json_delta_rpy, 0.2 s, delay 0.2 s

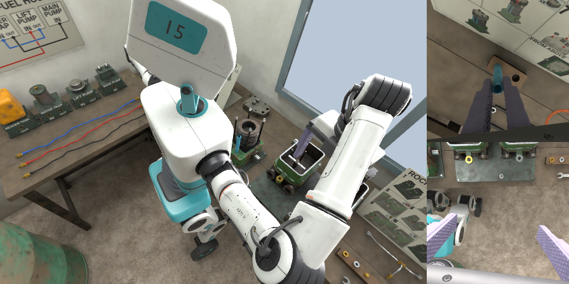R 247 -365 536, 0 0 -100, 0 -100 0, 128. L 326 581 152, 0 0 -100, 77 -64 0, 17. Base. Camera -118 -462 1036, 29 51 -81, 87 -49 1

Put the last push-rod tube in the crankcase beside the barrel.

{"left": {"position": {"x": -0.2, "y": -0.4, "z": 18.4}, "grip": 0.00}}
